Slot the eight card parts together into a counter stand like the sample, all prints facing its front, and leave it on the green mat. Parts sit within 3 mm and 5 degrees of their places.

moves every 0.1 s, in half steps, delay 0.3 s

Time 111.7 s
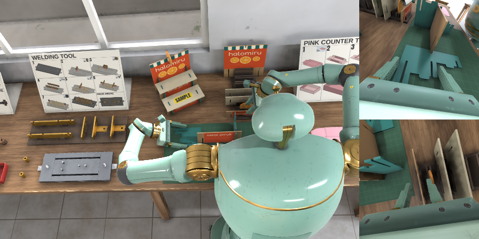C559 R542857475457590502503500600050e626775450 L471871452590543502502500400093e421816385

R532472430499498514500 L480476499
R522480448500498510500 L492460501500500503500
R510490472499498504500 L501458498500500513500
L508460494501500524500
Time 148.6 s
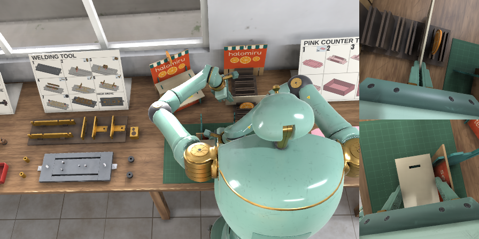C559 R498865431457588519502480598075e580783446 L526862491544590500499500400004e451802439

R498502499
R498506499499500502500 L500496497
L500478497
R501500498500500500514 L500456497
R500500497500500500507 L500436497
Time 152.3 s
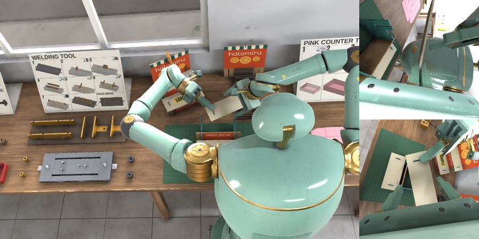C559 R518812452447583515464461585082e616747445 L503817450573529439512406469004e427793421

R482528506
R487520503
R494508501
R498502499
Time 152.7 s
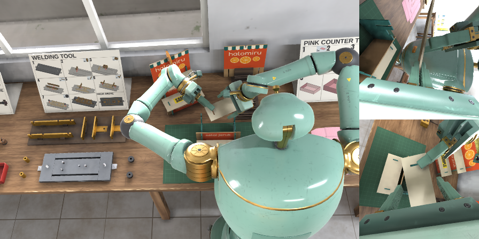C559 R513819454448584515463462585082e610751447 L503817450573529439512406469004e427793421

hold
R501498498500500500472
hold
hold
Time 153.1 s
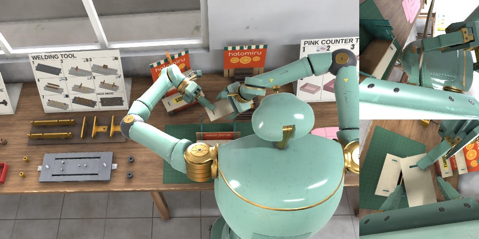C559 R512820454448584515464462585082e609752447 L503817450573529439512406469004e427793421

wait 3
R498500499500500500490 L501500498500500500514
hold
hold
R501498498
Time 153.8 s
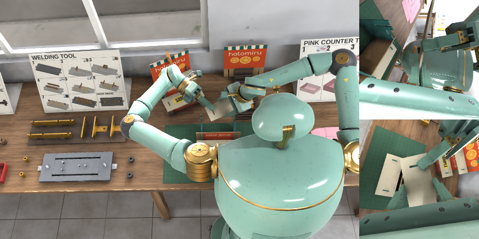C559 R512820454448584515464462585062e609752447 L503817450573529439512406469004e427793421

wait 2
L496498502
L484492513
L471486525
R495504496496506499500 L457480545504500501500
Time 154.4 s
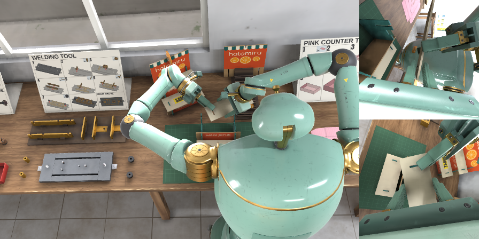C559 R512820454448584515464462585062e609752447 L503817450573529439512406469018e427793421

R491508492493510499500 L454478558510502500500
R485514487488516498500 L479482560520504504500
R480516483484522497500 L508490556531506507500
R475518480481526498500 L526496553536508506500
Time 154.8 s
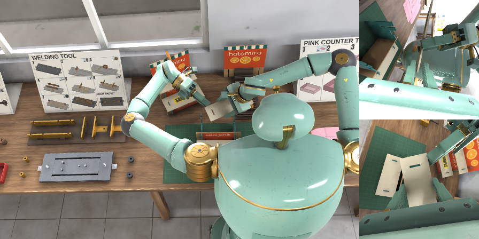C559 R511821453449585514466464587062e607752448 L496814458573531439512406467018e429790425

R475520480481526498500 L532496550539508506500
R474522481481526498500 L532496550538508508500
R474524481481526498500 L532498550536506506500
R474536481481526498500 L533498551536506506500
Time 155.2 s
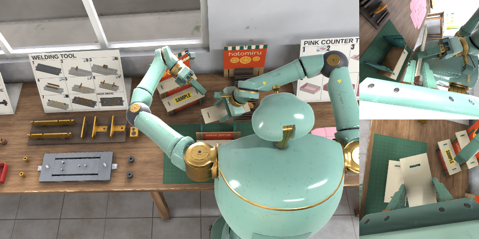C559 R507824450452587512478475594062e602754448 L496812469570544444513415450018e435787431

R477550484483524499500e466532500 L532496552537506505500
R487566494490514500500e475540502 L530496551537506505500
R495576503496506502500e483546504 L530496551538506508500
R498562509499502502500e489540504 L533494551538506508500
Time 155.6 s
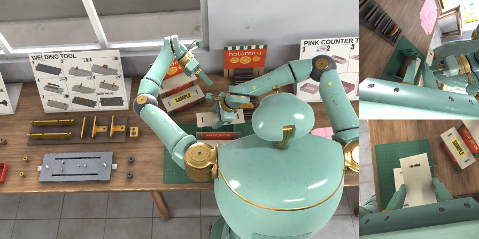C559 R500832446456590507499491600062e592761448 L504811481564563456514435426018e443782439

R501540508e493528502 L533494551536506506500
R501520506e499516502 L532492552536506506500
L532492552537508505500
L532494552537508505500
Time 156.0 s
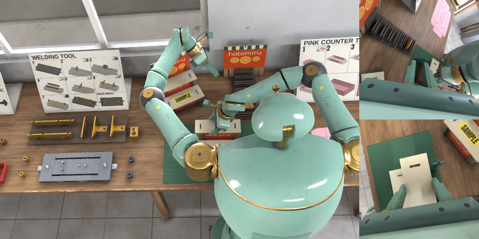C559 R499846447457590506504495600062e589768448 L510811491559575470513455412018e448780442

R501498498 L532492552538506508500
L532492552538506508500
L532492552537506505500
L532492555537506505500
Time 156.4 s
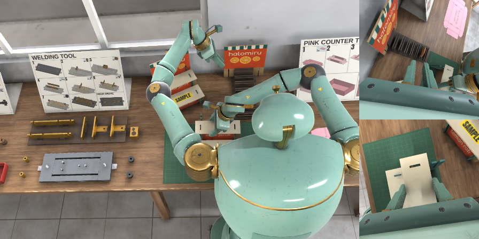C559 R499849447457590506504495600062e589770449 L517809504554584491508484402018e455776446

L532492555536506506500
L537500559536506506500
L542510563535506505506
L535522552522504502500
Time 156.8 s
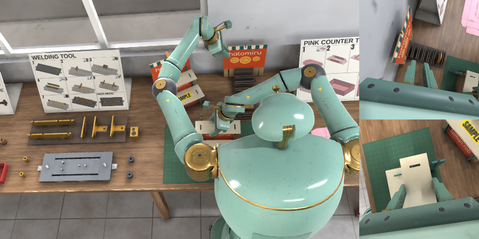C559 R499849447457590506504495600062e589770449 L524808516549586512503511401018e461775449

L525528539
L512520520503500500500
hold
hold
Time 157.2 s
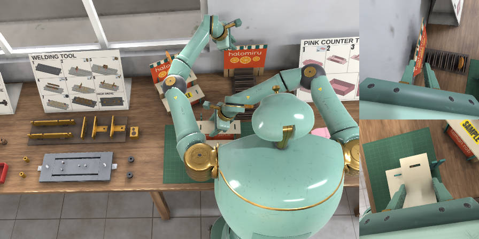C559 R499848447457590506504495600062e589770449 L531810527547584526499530404024e469777451

hold
R502506504498500499500 L513512503
R503514505 L523524506
R503512505 L525530508
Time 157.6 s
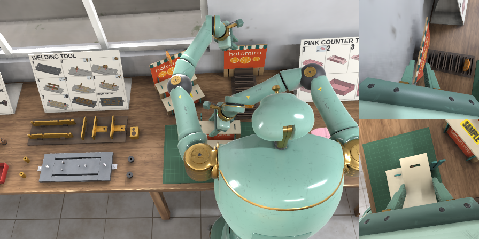C559 R499848447457590506504495600062e589770449 L533812530547584527499531405024e472778452

R500506503 L518526507
R500504500 L515522504
R500506497 L513518503
R501508498 L507512504
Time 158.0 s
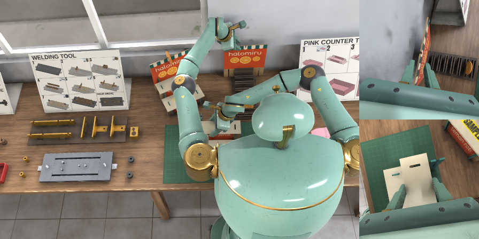C559 R500851448457590506504496600062e589772449 L536817531548584526499530405024e476780453

R500508500
hold
L498500499500500500476
L500500500
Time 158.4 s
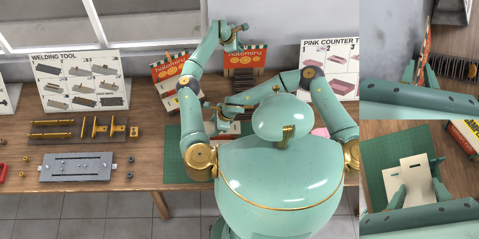C559 R500852448457590506504496600062e589773449 L539821532548584527499531405024e480782453

hold
hold
hold
hold
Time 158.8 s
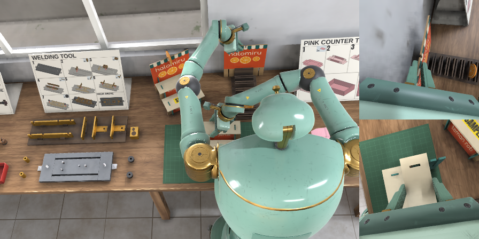C559 R500852448457590506504496600062e589773449 L539821532547584526499530405010e480782453

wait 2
R500500500
R500496500
R501496498
R501496498
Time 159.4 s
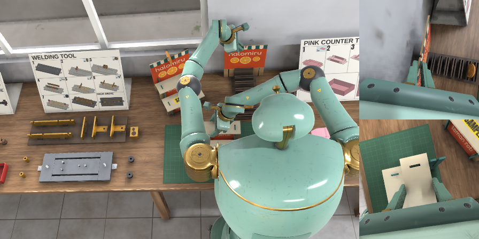C559 R500852448457590506504496600062e589773449 L539821532547584525499529404009e480781453

R503498500
R502502501
R500506500
R498508499
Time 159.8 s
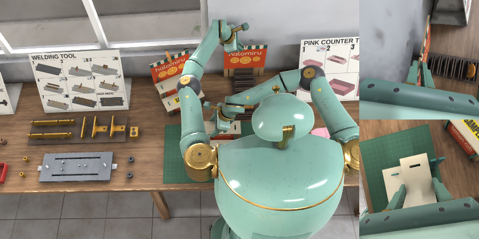C559 R500851448457590506504496600062e589772449 L539821532547584525499529404009e481781453

hold
R501500498
hold
hold
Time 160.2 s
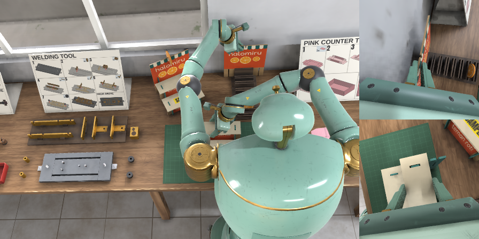C559 R500853448457590506504496600062e589773449 L539821532547584525499529404009e481781453

R500504500497502500500 L500482500501500498500
R500508500 L498464499498500499500
L500450497497500500500
R501500498500500500514 L499448494494500501500
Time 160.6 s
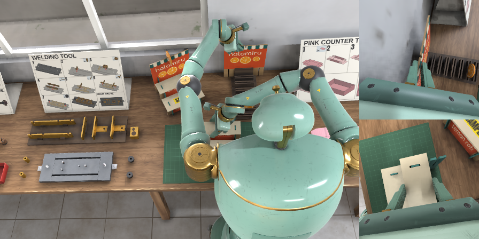C559 R500853448457590506504496600062e589773449 L539821532548584525499529404009e481781453

R501500498500500500510 L499448492493500499500
R500500497 L500448487490500500500
L499448479490500500500
R500496497 L499450473492500501500
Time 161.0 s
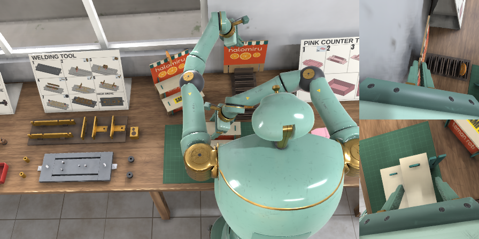C559 R500854449457590505504497600076e589774449 L539812531547586520499523403008e484776454

R506486499 L497454466490500500500
R513472497 L497452453487500500500
R519458495 L494446432486500499500
R528450492 L483444414484500500500
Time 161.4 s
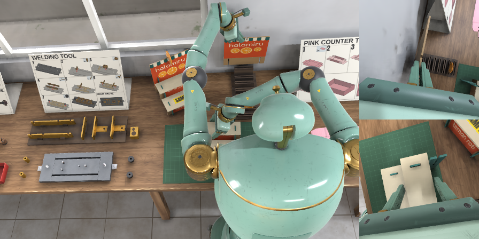C559 R500854448457590505504497600072e589774449 L539801526547587512499515401004e486769453

R536448478499500507500 L461458409487500500500
R546450463499500514500 L440474412
R550462448496498520500 L431482414494502498500
R548474441495498525460 L429484416
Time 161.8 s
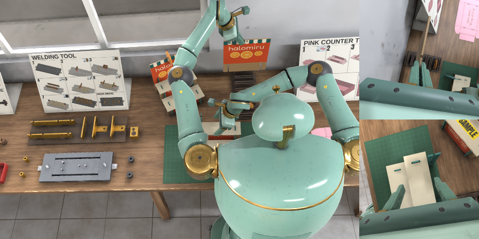C559 R505844447456590505505497600072e594768450 L536790511547588504499505400004e474764451

R540484448496500520460 L428486415494502501500
R528490463497500513460 L432488413
R514496480496498507488 L436492408
L444496404
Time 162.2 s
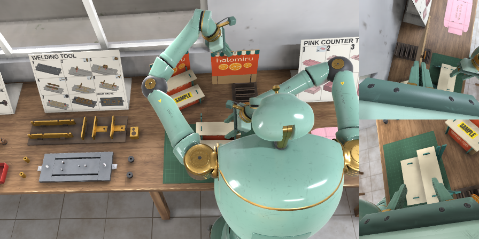C559 R516836435441581503504499600032e614767451 L519786491547588501499502400004e447765440

L453500399
L461506400
L473516426
L484524453
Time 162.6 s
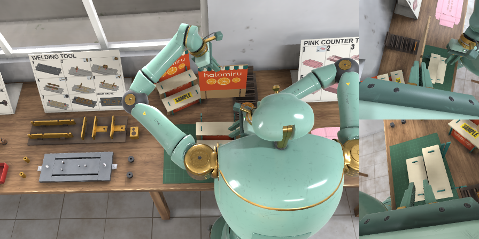C559 R518836433439579501504501600020e617768451 L508785473547588501498502400004e434767431

L495518478
L499506492497500500500
L500500497
hold
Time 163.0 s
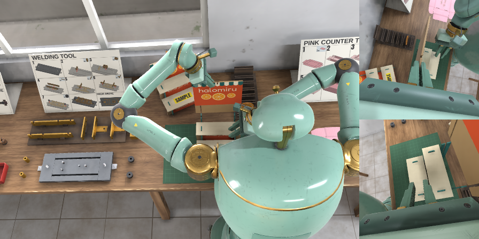C559 R518836433439579501504501600020e617768451 L503789459547588500498501400004e425770420

hold
L502504494500504500500
L503514490500506500500
L501528493
L500538497
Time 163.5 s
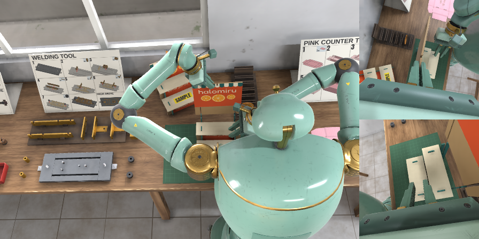C559 R518836433439579501504501600020e617768451 L503790459547588498497500400004e424770419

L501546498
L500548497
L500544497
L500538497
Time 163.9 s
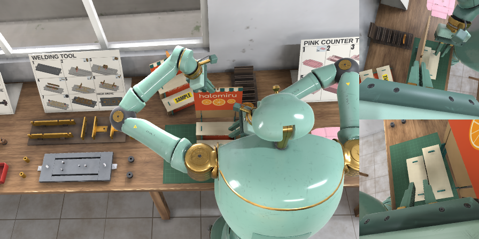C559 R518836433439579501504501600020e617768451 L504798458547588498496500400004e423774418

L498522499
hold
hold
hold
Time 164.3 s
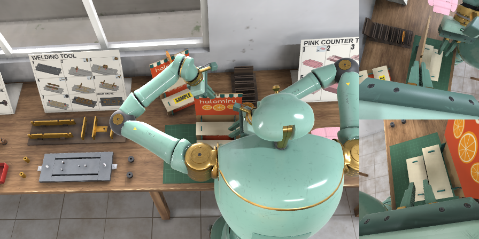C559 R518836433439579501504501600020e617768451 L503806458547588498496500400004e422777416

L501504498
L503508500497500500500
L500510500
L500510500
L500506497
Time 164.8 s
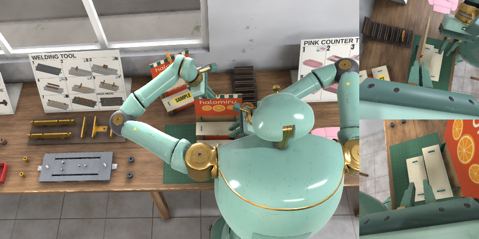C559 R518836433439579501504501600020e617768451 L504807458547588498496499400004e422778416

hold
hold
L500498500
L500490500
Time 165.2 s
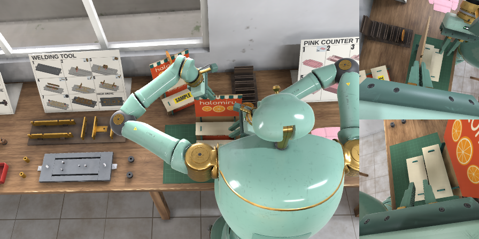C559 R518836433439579501504501600020e617768451 L503808458547588498496499400004e422778417

L500490500
hold
hold
hold
L496502499
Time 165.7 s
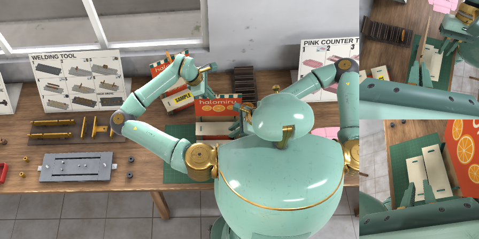C559 R518836433439579501504501600020e617768451 L503807459547588497496499400004e422777417

L496506499
L497508497
L498508499
hold
hold
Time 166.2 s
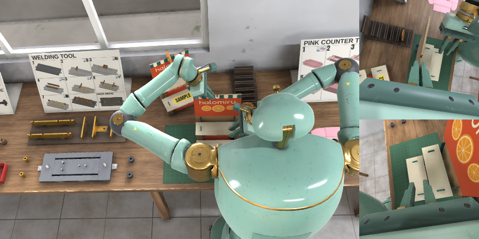C559 R518836433439579501504501600020e617768451 L503808459547588497496499400004e422778416

L501500498
hold
hold
hold
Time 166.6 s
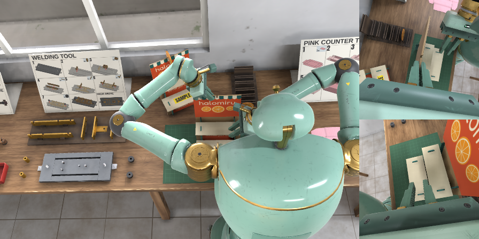C559 R518836433439579501504501600020e617768451 L503809459547588497496499400004e422778416

L501500498
L501504498500498500500
L503514497
L500526497
L500534497
L500536497
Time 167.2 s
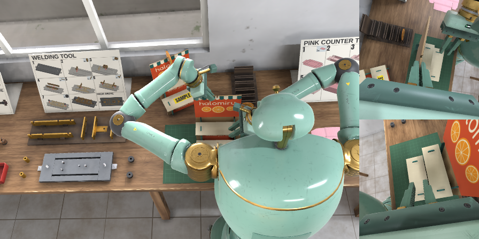C559 R518836433439579501504501600020e617768451 L503810459547588497497499400004e422778416

L500536497
L498534499
L500526500
L501520498
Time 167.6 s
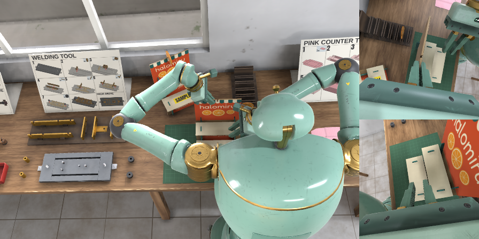C559 R518836433439579501504501600020e617768451 L503817458547588498497499400004e421781415

hold
L500502497
hold
hold
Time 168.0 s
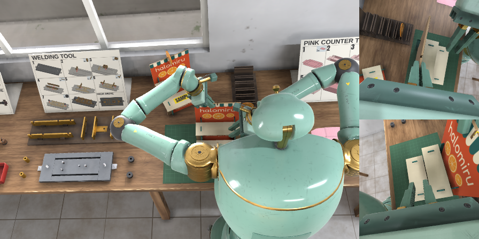C559 R518836433439579501504501600020e617768451 L503823458547588498497499400004e421783414

R522498502500500497500 L501502498500500500514
R545498506501500493500 L501502498500500500512
R571498512500500490500e556468486
R588498519500500487500e565460478 L501496498
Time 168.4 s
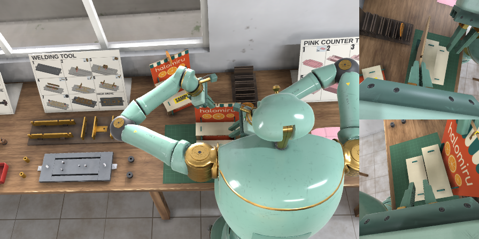C559 R519836433439579501503501600020e617768451 L503823458547588498497499400004e421783414

R591500534500500484500e570462475 L500480500
R584506552500500482500e559470476 L496462499
R558512571500500482500e527480486 L477448499
R534518588498500483500e500488497 L452442499498498499500
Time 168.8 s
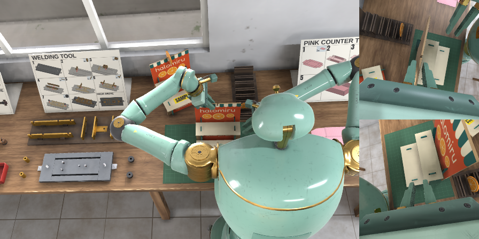C559 R537836438447584502504500600020e632761447 L503822458547588498497499400016e421783414

R516520594498500483500e478502508 L427454494498496496500
R506522596500500484500e467514514 L412474487499496494500
R498520597500500487500e463520516 L406482485501494493500
R491520596e463528516 L405486484501494493500
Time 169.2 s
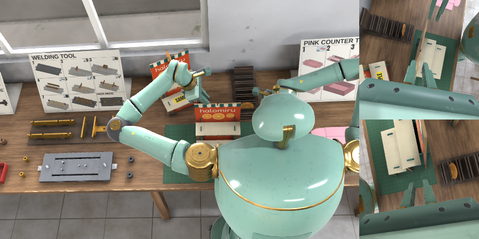C559 R546839453456590501504501600020e635758445 L496812458548588498498499400016e419779411

R481524588502498501500 L406488485501494493500
R476534579503498505500 L409490485498494493500
R482540550 L428490487498496496500
R491542521 L450494492500496497500
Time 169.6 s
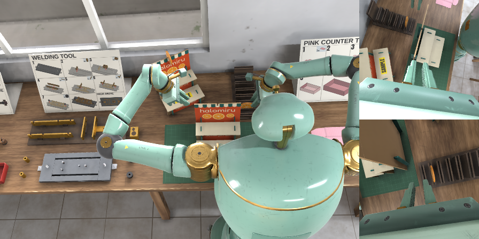C559 R545845476462593500503501600020e626766449 L473808455554584501503500400016e412777390

R497526503 L475496495
R500508500502500501500 L493498496
hold
hold
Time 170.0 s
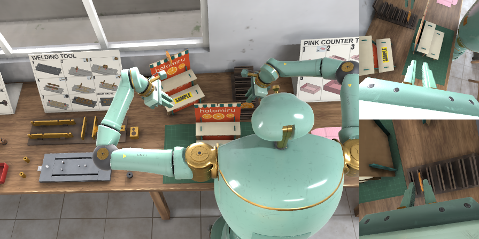C559 R542853483461592501503500600020e622773451 L461806453556583503506499400016e411776383

R500516500
R499534502500500500495
R497540500
R500538500
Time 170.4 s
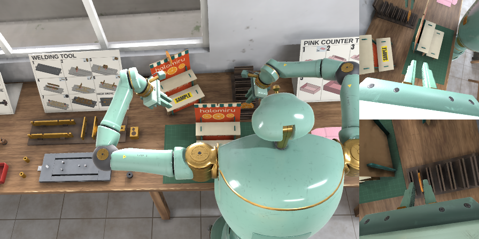C559 R542853483460592501502499600020e622773451 L461806453556583503506499400016e411776383

R501534498
R500528500
R500516500
hold
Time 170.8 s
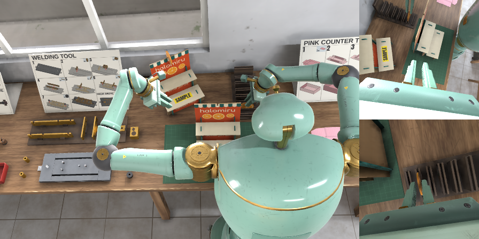C559 R542862483461592501502500600015e620779451 L461806453556583503506499400016e411776383

hold
R501498498500500500485
hold
hold
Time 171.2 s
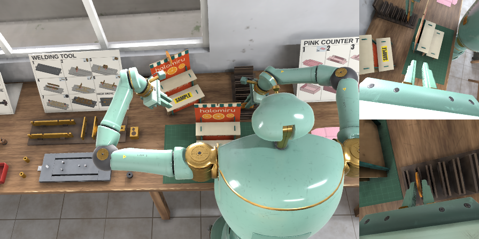C559 R542865483461592501502500600015e620781451 L461806453556583503506499400016e411776383

hold
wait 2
R500488500
R501468498
R507444498500504500500
